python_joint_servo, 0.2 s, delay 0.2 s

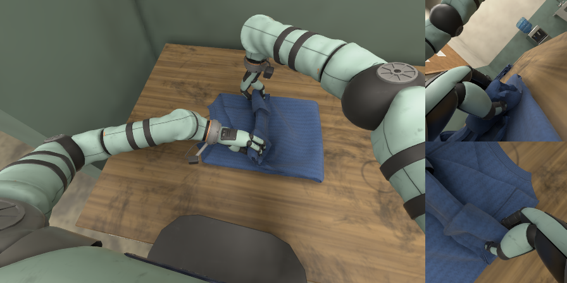R joints 96 10 -87 38 123 -95 -17, 581 -15 45, 3 -64 -77, -4 77 -64, 4, tips 14 33 103, 18 49 105, 4 50 104. L joints 40 44 -53 112 116 -32 -53, 383 -23 45, 3 -64 -77, -4 77 -64, 9, tips 13 -32 103, 18 -53 105, 4 -55 105. Torso joints 209. Base. Head 14 52. Camera 151 19 512, 46 15 -88, 24 -97 -4
right.servo_j([1.683, 0.177, -1.510, 0.665, 2.152, -1.662, -0.298])
right.gripper.move(0.004)
right.move_thumb(0.014, 0.033, 0.103)
right.move_index(0.018, 0.049, 0.105)
right.move_middle(0.004, 0.050, 0.104)
left.servo_j([0.694, 0.771, -0.922, 1.947, 2.021, -0.554, -0.921])
left.gripper.move(0.009)
left.move_thumb(0.013, -0.032, 0.103)
left.move_index(0.018, -0.053, 0.105)
left.move_middle(0.004, -0.055, 0.105)
torso.move(0.209)
base.move(0.000, 0.000, 0.000)
head.move(0.243, 0.908)

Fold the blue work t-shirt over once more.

right.servo_j([1.676, 0.208, -1.489, 0.705, 2.151, -1.630, -0.308])
right.gripper.move(0.007)
right.move_thumb(0.013, 0.029, 0.104)
right.move_index(0.018, 0.052, 0.105)
right.move_middle(0.004, 0.053, 0.105)
left.servo_j([0.744, 0.803, -0.963, 1.971, 1.957, -0.529, -0.833])
left.gripper.move(0.011)
left.move_thumb(0.013, -0.026, 0.103)
left.move_middle(0.003, -0.055, 0.105)
head.move(0.242, 0.908)
